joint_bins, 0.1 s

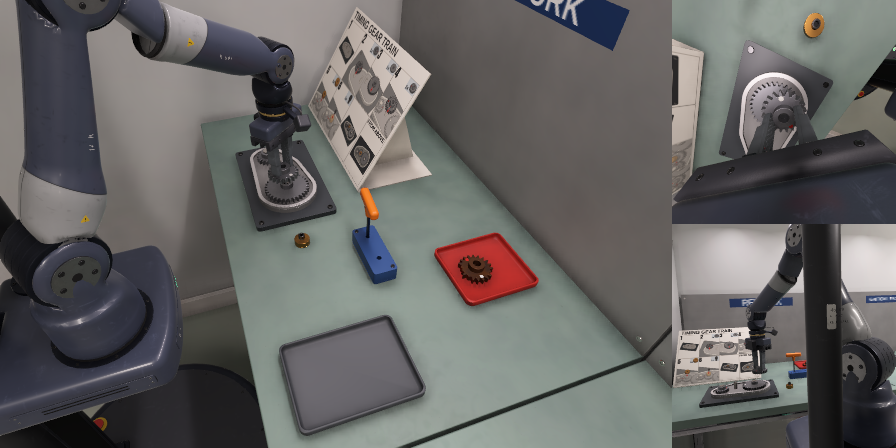R joints -30 30 89 0 61 80, 437 220 111, 0 0 -100, -77 -64 0, 29. Torso joints 491. Base. Camera 309 -532 664, 22 68 -69, 95 -33 -2

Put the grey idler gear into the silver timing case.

123 132 122 128 130 148 0 128 128 128 128
